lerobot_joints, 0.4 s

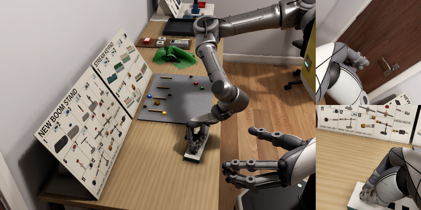R joints 77 20 -89 106 -150 82 -41, 516 116 46, 13 41 -90, 95 -31 0, 0, tips 17 43 135, 17 58 136, 7 47 80, -11 43 71. L joints -12 42 58 136 -117 70 -87, 439 466 388, 84 -51 -20, -50 -86 10, 104, tips 9 10 133, 25 -112 135, 6 -113 135, -11 -113 131. Torso joints 691. Base. Camera 558 898 794, 9 -81 -58, -100 -8 -3
{"right_j1.pos": 77.5, "right_j2.pos": 19.9, "right_j3.pos": -89.3, "right_j4.pos": 106.1, "right_j5.pos": -150.3, "right_j6.pos": 81.9, "right_j7.pos": -41.2, "right_grip.pos": 0, "right_thumb_x.pos": 17.3, "right_thumb_y.pos": 43.4, "right_thumb_z.pos": 134.9, "right_index_x.pos": 17.5, "right_index_y.pos": 58.3, "right_index_z.pos": 136.4, "right_middle_x.pos": 7.0, "right_middle_y.pos": 47.0, "right_middle_z.pos": 80.0, "right_ring_x.pos": -10.7, "right_ring_y.pos": 43.4, "right_ring_z.pos": 71.3, "left_j1.pos": -12.0, "left_j2.pos": 42.3, "left_j3.pos": 58.4, "left_j4.pos": 135.9, "left_j5.pos": -117.0, "left_j6.pos": 69.9, "left_j7.pos": -87.4, "left_grip.pos": 100, "left_thumb_x.pos": 8.8, "left_thumb_y.pos": 9.9, "left_thumb_z.pos": 133.1, "left_index_x.pos": 24.9, "left_index_y.pos": -112.4, "left_index_z.pos": 134.9, "left_middle_x.pos": 6.5, "left_middle_y.pos": -112.5, "left_middle_z.pos": 135.3, "left_ring_x.pos": -11.4, "left_ring_y.pos": -113.2, "left_ring_z.pos": 131.3, "t1.pos": 691.3, "forward.pos": 0.0, "left.pos": 0.0, "turn_left.pos": 0.0}

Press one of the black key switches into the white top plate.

{"right_j1.pos": 76.8, "right_j2.pos": 19.5, "right_j3.pos": -89.8, "right_j4.pos": 105.2, "right_j5.pos": -151.1, "right_j6.pos": 81.2, "right_j7.pos": -41.2, "right_grip.pos": 0, "right_thumb_x.pos": 18.6, "right_thumb_y.pos": 54.3, "right_thumb_z.pos": 132.4, "right_index_x.pos": 18.7, "right_index_y.pos": 49.3, "right_index_z.pos": 133.1, "right_middle_x.pos": 7.0, "right_middle_y.pos": 47.0, "right_middle_z.pos": 76.4, "right_ring_x.pos": -10.7, "right_ring_y.pos": 43.9, "right_ring_z.pos": 67.8, "left_j1.pos": -11.9, "left_j2.pos": 42.4, "left_j3.pos": 58.2, "left_j4.pos": 135.8, "left_j5.pos": -117.1, "left_j6.pos": 69.9, "left_j7.pos": -87.4, "left_grip.pos": 100, "left_thumb_x.pos": 8.8, "left_thumb_y.pos": 9.9, "left_thumb_z.pos": 133.1, "left_index_x.pos": 24.9, "left_index_y.pos": -112.5, "left_index_z.pos": 134.8, "left_middle_x.pos": 6.5, "left_middle_y.pos": -112.5, "left_middle_z.pos": 135.3, "left_ring_x.pos": -11.4, "left_ring_y.pos": -113.2, "left_ring_z.pos": 131.3, "t1.pos": 691.1, "forward.pos": -0.1, "left.pos": 0.1, "turn_left.pos": 0.0}
